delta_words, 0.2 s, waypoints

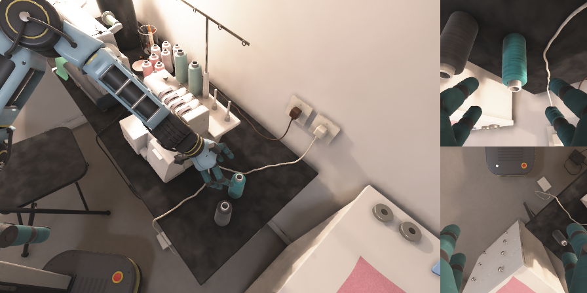R -192 247 -5, 0 100 0, 8 0 100, 112, tips 19 -66 131, 19 66 131, -19 66 131, -19 -66 131. L 52 581 324, 61 79 -2, 4 0 100, 75, tips 19 46 131, 19 -46 131, -19 -46 131, -19 46 131. Camera 734, 5 82 58, 100 -7 0

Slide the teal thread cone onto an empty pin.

R right 0 tipaway 0 L right 4 down 6 tipaway 0 close 2t500498500i500502500m500502500r500498500
